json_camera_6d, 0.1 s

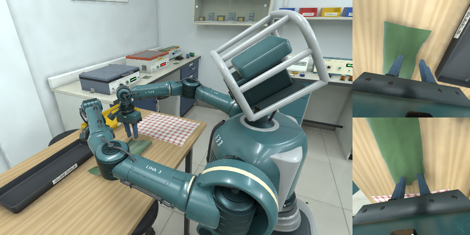R -207 83 970, 9 90 43, -89 -11 44, 30. L -295 148 850, 9 89 44, -90 -13 43, 44. Base. Camera 578, 0 -89 -46
{"right": {"position": [-0.207, 0.083, 0.970], "rotation": [-0.440, 0.422, -0.793, -0.893, -0.114, 0.435], "gripper": 0.030}, "left": {"position": [-0.295, 0.148, 0.850], "rotation": [-0.437, 0.432, -0.789, -0.895, -0.126, 0.428], "gripper": 0.044}, "base": [0.000, 0.000, 0.000]}

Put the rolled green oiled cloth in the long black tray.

{"right": {"position": [-0.164, 0.090, 0.951], "rotation": [-0.440, 0.419, -0.795, -0.895, -0.124, 0.429], "gripper": 0.030}, "left": {"position": [-0.256, 0.139, 0.861], "rotation": [-0.439, 0.436, -0.786, -0.897, -0.161, 0.412], "gripper": 0.079}, "base": [0.000, 0.000, 0.000]}
